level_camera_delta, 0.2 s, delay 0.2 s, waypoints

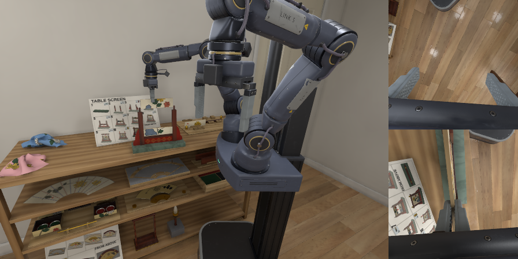R -229 247 1084, 0 100 1, 36 0 -93, 5. L 60 129 406, 0 100 0, 72 0 -69, 110. Base. Camera 544, 1 36 93, 100 -3 0

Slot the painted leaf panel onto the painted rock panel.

R500516500500500500497 L500500500500500500500 B499500500
